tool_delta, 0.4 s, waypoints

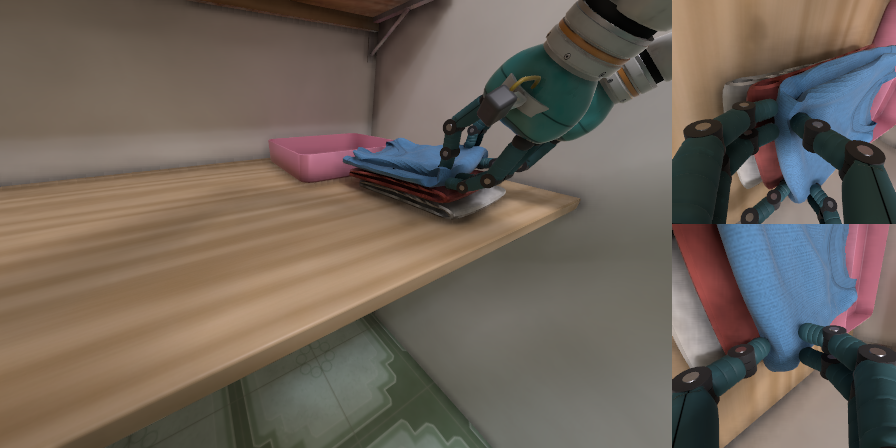R 252 75 409, -47 64 60, -36 -77 53, 23, tips 0 -20 145, 12 20 146, -12 20 146. L 166 85 319, -23 79 57, -46 -60 65, 8, tips 0 14 146, 12 -13 147, -12 -11 147. Base. Head 2 28. Camera 952, 0 47 88, 100 0 0

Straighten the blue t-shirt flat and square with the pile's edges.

R500500502500500500490t500505500i500494500m500494500 L500500501500500500492t500491499i500509499m500509499 B500500500 E500500
